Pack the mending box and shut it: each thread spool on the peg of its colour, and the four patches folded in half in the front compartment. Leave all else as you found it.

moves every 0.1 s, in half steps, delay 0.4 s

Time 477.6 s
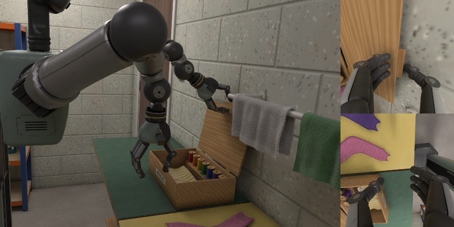C512 R491585453499600504405500468059t500461645i523537647m500537647r477538647e484492380 L559550545579556526553417518030t500525645i523477646m500477647r477477646e448483572

L498502502
hold
Lt500499500
hold
hold
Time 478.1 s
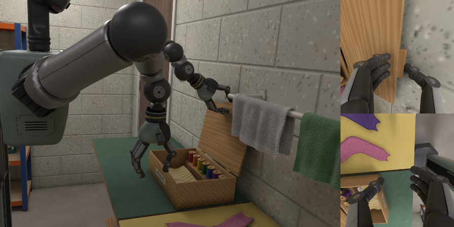C512 R490584453499600504405500468059t500461645i523537647m500537647r477538647e484492380 L559550545579556526553417518031t500525645i523477646m500477647r477477646e448483572

L496498501t500498500
L494498501500500498500
L490500500
L488498498
L484498497500500498500t500497499
L480498497t500496499
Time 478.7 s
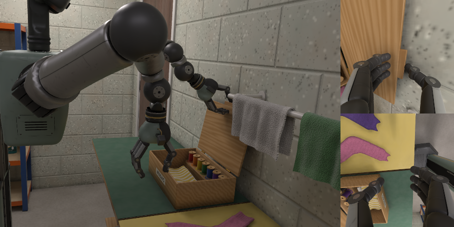C512 R491585453499600504405500468059t500461645i523537647m500537647r477538647e484492380 L559550545579555526552417518032t500526645i523477646m500477647r477477646e448483573

L479498494503498496500
L479498494
L479498494501500496500t500495499
L480498497
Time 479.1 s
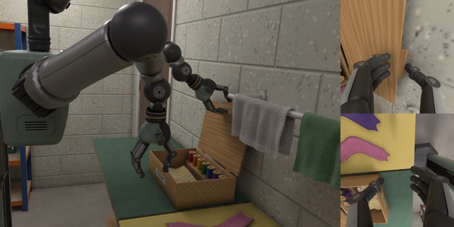C512 R491585453499600504405500468059t500461645i523537647m500537647r477538647e484492380 L556550544580554526551416517032t500526645i523477646m500477647r477477646e447483573

L478498496501500496500
L479500494
L479500494503500496500
L481500495
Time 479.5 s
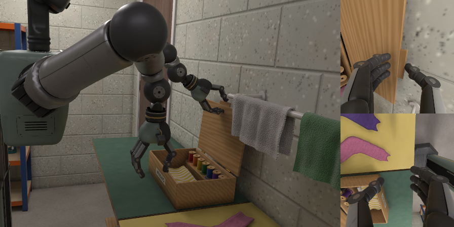C512 R491585453499600504405500468059t500461645i523537647m500537647r477538647e484492380 L552549543581552527549414517031t500526645i523477646m500477647r477477646e446482574

L481500495500500498500t500495498
L478500496501500496500
L478500496
L480502497501500496500
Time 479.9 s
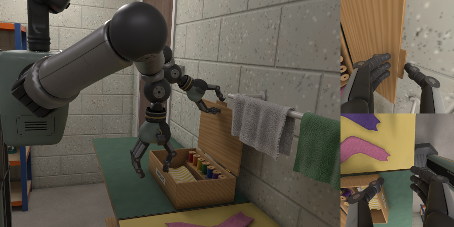C512 R490585453499600504405500468059t500461645i523537647m500537647r477538647e484492380 L548549542583549528547413515031t500525645i523477646m500477647r477477646e445481574

L480502497
L478500496501498496500t500497500
L480500497
L484500497502500498500t500498500
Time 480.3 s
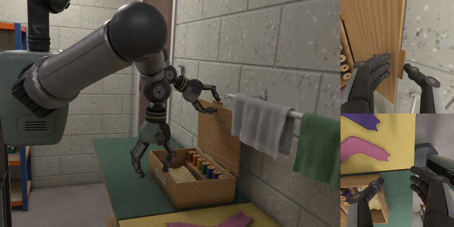C512 R490584453499600504405500468059t500461645i523537647m500537647r477538647e484492380 L544549540584547528544412515029t500523644i523477646m500477647r477477646e445480574

L486500498502500498500
L490500498500500498500t500499500
hold
L496500501
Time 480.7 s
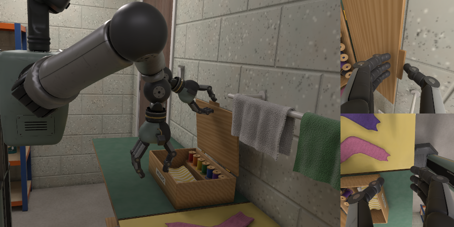C512 R491585453499600504405500468059t500461645i523537647m500537647r477538647e484492380 L541549539585545528542411514029t500523644i523477646m500477647r477477646e445479573

Lt500499500
Lt500500501
Lt500500501
L498498502t500499500
L498496502t500500499
L498494502
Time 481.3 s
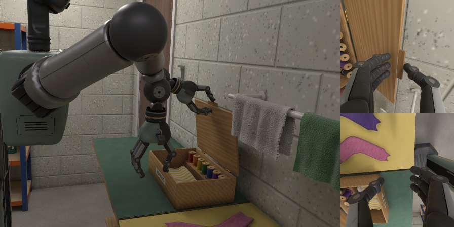C512 R490584453499600504405500468059t500461645i523537647m500537647r477538647e484492380 L540550539585544529542410514030t500524646i523477646m500477647r477477646e445479573

L498492502
hold
L498496502t500501500
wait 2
L494498499
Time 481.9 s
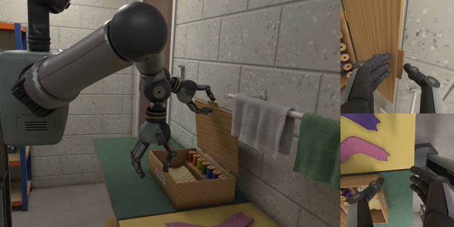C512 R491585453499600504405500468059t500461645i523537647m500537647r477538647e484492380 L540549539585544529542410514030t500524645i523477646m500477647r477477646e444479573

L488500498500500502500
L481500495
L477500494497500504500
L471500491497500506500
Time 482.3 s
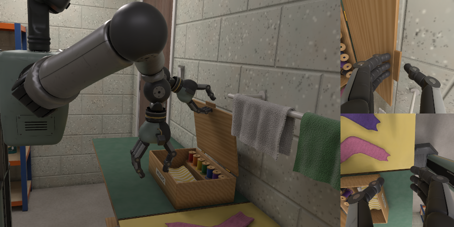C512 R491584453499600504405500468059t500461645i523537647m500537647r477538647e484492380 L540549539585544529542410514030t500525645i523477646m500477647r477477646e444479573

L463502490497500508500
L457506489496498510500e490478488
L456510486496498511500e485468479
L456514484496500511500e489478484
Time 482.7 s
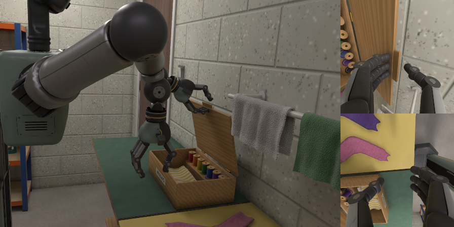C512 R491584453499600504405500468059t500461645i523537647m500537647r477538647e484492380 L535549537584547528545412515030t500525645i523477646m500477647r477477646e443478573

L456518486496500511500e493488493
L457520489496500511500e492486488
L457524489496500511500e491480482
L459526489496500510500e495488483
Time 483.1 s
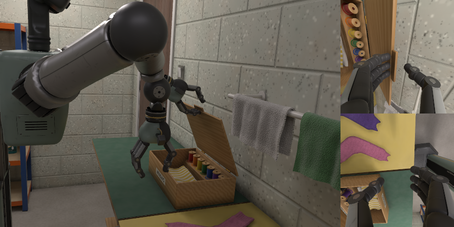C512 R490585453499600504405500468059t500461645i523537647m500537647r477538647e484492380 L527552534580554527551416518031t500525645i523477646m500477647r477477646e441472570

L462528487497500508500
L461530489499500508500
L465530490499500508500
L467534490497500508500
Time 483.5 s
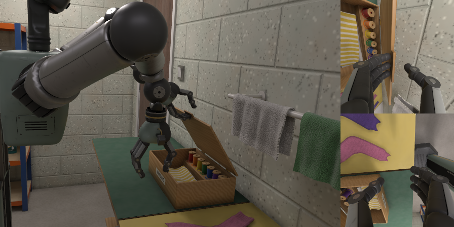C512 R491584453499600504405500468059t500461645i523537647m500537647r477538647e484492380 L518557531575561525558421520031t500525645i523477646m500477647r477477646e439469567

L467536490497500508500
L469538493497500508500
L473538493497500506500
L475540494499500506500
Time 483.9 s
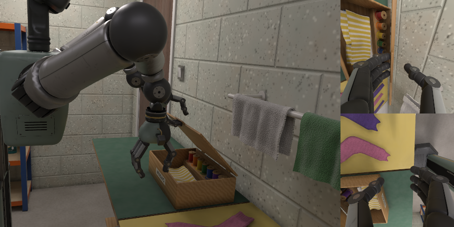C512 R491584453499600504405500468059t500461645i523537647m500537647r477538647e484492380 L510564529572565524562424521031t500525645i523476646m500477647r477477646e441470565

L475542494499500506500
L477542494e521516483
L479542494498500502500
L481542493500500502500
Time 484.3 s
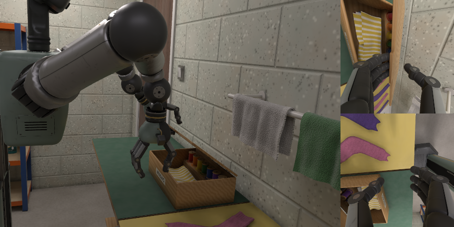C512 R490584453499600504405500468059t500461645i523537647m500537647r477538647e484492380 L505573527568569523566428522031t500525645i523476646m500477647r477477646e444473564

L481544495499500504500
L483544495
L484546497497500504500
L488542498
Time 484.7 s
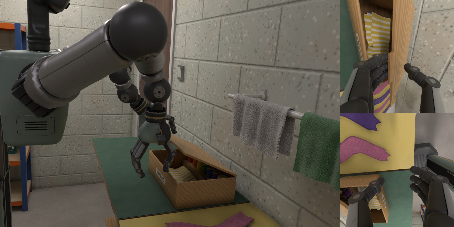C512 R491584453499600504405500468059t500461645i523537647m500537647r477538647e484492380 L500582525567571522567430523031t500525645i523476646m500477647r477477646e449478559

L490536498
L490530498
L492522499r500501501
L494514501
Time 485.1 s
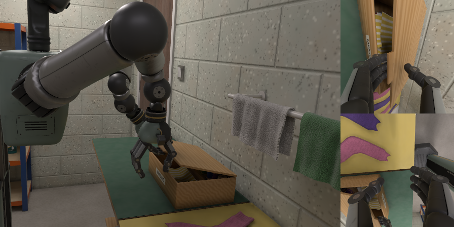C512 R491585453499600504405500468059t500461645i523537647m500537647r477538647e484492380 L497592524565573522569432524031t500525645i523476646m500476647r477476647e454484557

L496508501i500501500r500502500e503504494
L496504501r500501499
hold
hold
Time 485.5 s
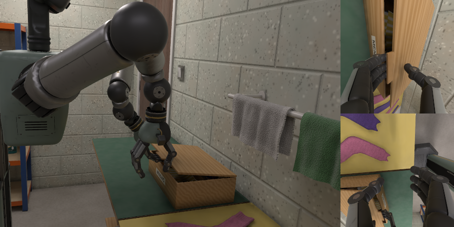C512 R491585453499600504405500468059t500461645i523537647m500537647r477538647e484492380 L496598524565573522569432524031t500525645i523476646m500476647r477476647e457488554

hold
L496500499
L496502499
L494504501
L492504501
L492506499
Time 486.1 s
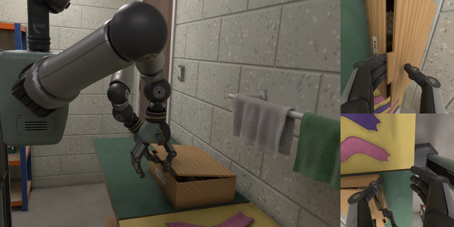C512 R491585453499600504405500468059t500461645i523537647m500537647r477538647e484492380 L496599524565573522569432524031t500525645i523477646m500476647r477477647e457488553

L492508499
L494508501
L494506501r500501500
L496506501i500501501
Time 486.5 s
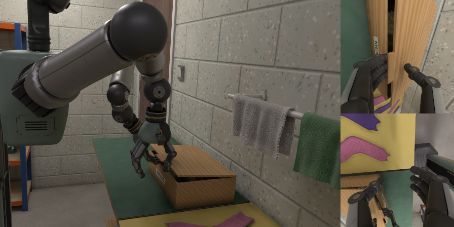C512 R491585453499600504405500468059t500461645i523537647m500537647r477538647e484492380 L496600524565573522569432523031t500525645i523477646m500476647r477477647e458489552

L496506501
L496508499i500501500r500502499
L496508499
L496508501500500502500i500500499
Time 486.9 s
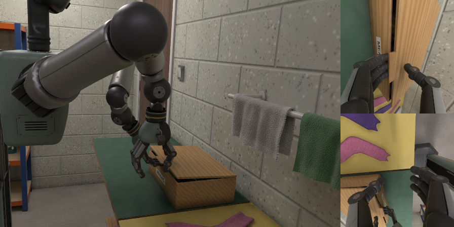C512 R491585453499600504405500468059t500461645i523537647m500537647r477538647e484492380 L495602524565573522569432523031t500525645i523477646m500476647r477477647e458491551

L496508501
L496508501
L498508500
L498506500
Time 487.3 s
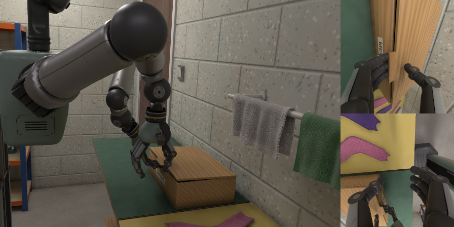C512 R491585453499600504405500468059t500461645i523537647m500537647r477538647e484492380 L495604523565573522569432523031t500525645i523478647m500476647r477477646e459493551

L496506501r500500501
L496506501r500499501
L498504500
hold
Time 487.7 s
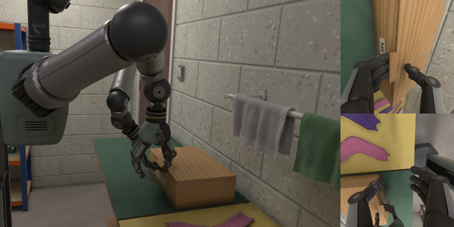C512 R491585453499600504405500468059t500461645i523537647m500537647r477538647e484492380 L495606523564573522570432524031t500525645i523477646m500476647r477478646e460494551

L498500502
hold
hold
hold
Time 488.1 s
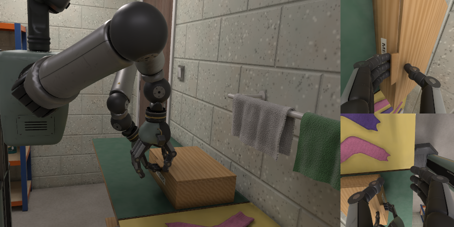C512 R491585453499600504405500468059t500461645i523537647m500537647r477538647e484492380 L495607523564573522570432524031t500525645i523477646m500476647r477477647e460495550

L490496500t500504500i500496500m500497500r500496500
L482496501500500502500t500507500i500492500m500493500r500492500
L471492503t500510500i500490500m500490500r500489500
L462488510499500504500t500512500i500489500m500489500r500489500
L456480519496500511500t500512500i500488500m500488499r500489499
L457474527493500519500t500513500i500488500m500488500r500488500
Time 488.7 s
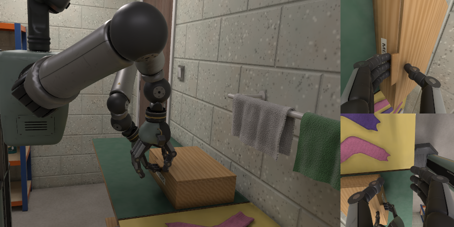C512 R491585453499600504405500468059t500461645i523537647m500537647r477538647e484492380 L493607523564574521570432523034t500526645i523475646m500475647r477476647e460495550

L459470536490500521500t500513500i500488500m500488500r500488500e453460595
L459468538491500519500
L459468538493500519500
L461470540493500519500
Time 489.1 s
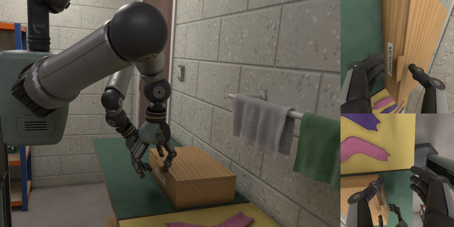C512 R491585453499600504405500468059t500461645i523537647m500537647r477538647e484492380 L486604526559578520574438525059t500538645i523462647m500462647r477463647e456490559

L464472545493502517500
L467474549493502515500
L469476551493500515500
L469478551493500515500e421498572
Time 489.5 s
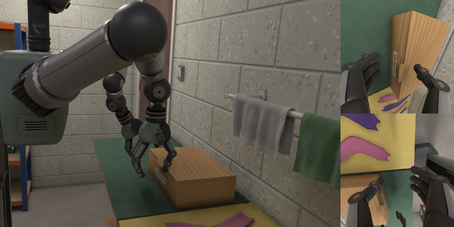C512 R491585453499600504405500468059t500461645i523537647m500537647r477538647e484492380 L477598534547587515582451528079t500549645i523453647m500453647r477453647e444483579

L469478551496500513500e422506566
L469476551496500513500e422516566
L469478551495500515500e423518558
L471478552496500513500e425514546
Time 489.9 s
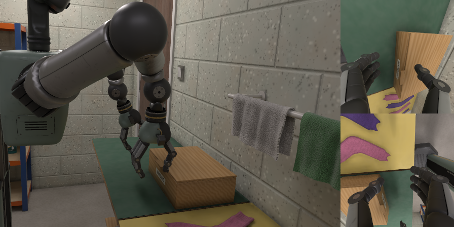C512 R490584453499600504405500468059t500461645i523537647m500537647r477538647e484492380 L470593544537593510588462530080t500549645i523452646m500452647r477453647e428482597

R498498500 L471478552496500513500e428516540
L469478550494500513500e431516533
L474480544496498513500
L477484537496498510500
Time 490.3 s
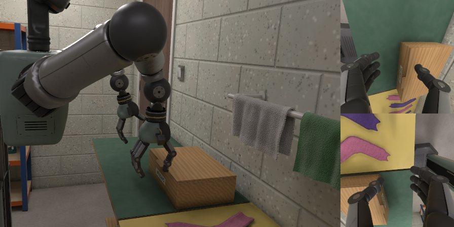C512 R490585453499600504405500468059t500461645i523537647m500537647r477538647e484493380 L464588555527596506591473531080t500549645i523452646m500452647r477453647e410485609

L483488526499500508500
L489492516
L495496507500500502500
hold
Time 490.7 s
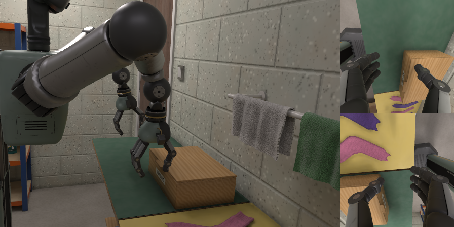C512 R490584453499600504405500468059t500461645i523537647m500537647r477538647e484492380 L458584566518598502593483532080t500549645i523452646m500452647r477453647e397488616

hold
hold
hold
L498498498
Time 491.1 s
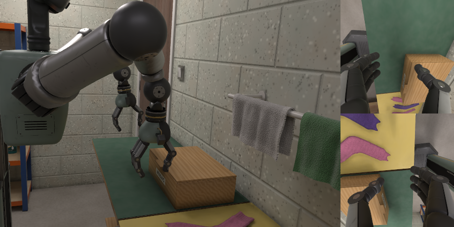C512 R490584453499600504405500468059t500461645i523537647m500537647r477538647e484492380 L456583569515599501594486532080t500549645i523452646m500452647r477453647e394489617

hold
hold
hold
hold
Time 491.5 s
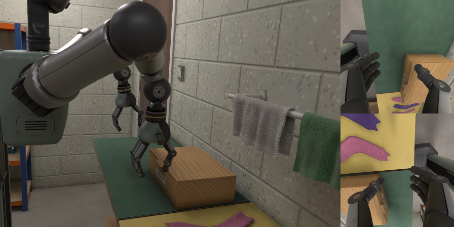C512 R490584453499600504405500468059t500461645i523537647m500537647r477538647e484492380 L456583569515599501594486532080t500549645i523452646m500452647r477453647e395489617

hold
hold
hold
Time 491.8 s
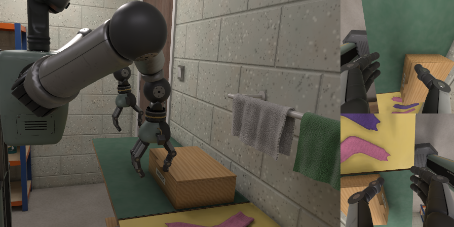C512 R490584453499600504405500468059t500461645i523537647m500537647r477538647e484492380 L457583569515599501594486532080t500549645i523452646m500452647r477453647e395489617

hold
hold
hold
hold
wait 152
done
